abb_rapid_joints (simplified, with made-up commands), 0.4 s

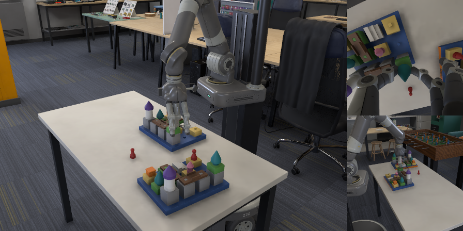R joints -12 22 32 110 -31 60 -49, 444 313 124, 1 1 -100, 10 100 1, 27, tips 0 -27 175, 30 94 176, 0 23 178, -30 94 176. Torso joints 630. Base. Camera 854 1399 684, -32 -85 -42, -94 35 0
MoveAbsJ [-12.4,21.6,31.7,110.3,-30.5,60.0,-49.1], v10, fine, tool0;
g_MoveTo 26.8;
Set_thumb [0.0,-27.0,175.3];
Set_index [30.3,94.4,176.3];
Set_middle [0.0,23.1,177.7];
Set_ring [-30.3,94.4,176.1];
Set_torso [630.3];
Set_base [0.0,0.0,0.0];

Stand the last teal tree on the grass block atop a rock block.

MoveAbsJ [-9.7,20.2,33.7,112.9,-28.4,55.5,-54.9], v30, fine, tool0;
g_MoveTo 11.8;
Set_thumb [0.0,-18.3,172.8];
Set_index [30.3,94.0,176.4];
Set_middle [0.0,9.6,173.4];
Set_ring [-30.3,94.1,176.2];
Set_base [0.2,0.0,0.0];
